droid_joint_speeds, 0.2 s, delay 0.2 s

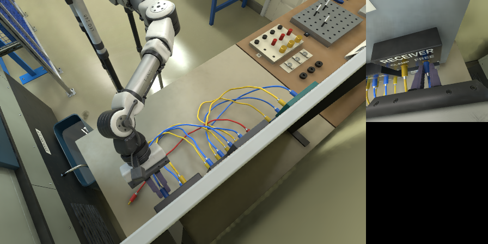R joints -5 101 96 61 116 68 -64, 984 -272 213, 69 2 -72, 3 -100 0, 14. Torso joints 676. Base. Camera 1067 -258 769, -35 24 -90, 58 82 -1

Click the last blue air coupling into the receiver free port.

[-0.04, 0.01, 0.00, 0.07, 0.01, 0.01, -0.04, 1.00, 0.000, 0.000, 0.000, 0.00]
